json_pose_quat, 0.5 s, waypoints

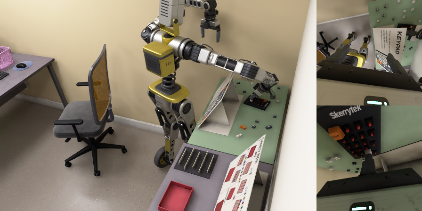R 333 -414 43, -8 54 -84, -99 -15 0, 0. L 259 -130 422, 0 0 -100, 0 -100 0, 110. Base. Camera -1009 -1199 1197, 47 64 -61, 74 -66 -12
{"right": {"position": [0.333, -0.414, 0.043], "rotation": [0.186, -0.727, 0.624, 0.217], "gripper": 0.000}, "left": {"position": [0.259, -0.130, 0.422], "rotation": [0.001, 1.000, 0.001, 0.001], "gripper": 0.110}, "base": [0.000, 0.000, 0.000]}

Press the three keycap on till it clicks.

{"right": {"position": [0.353, -0.383, 0.066], "rotation": [0.172, -0.708, 0.657, 0.191], "gripper": 0.030}, "left": {"position": [0.260, -0.131, 0.422], "rotation": [0.000, 1.000, 0.001, 0.000]}}
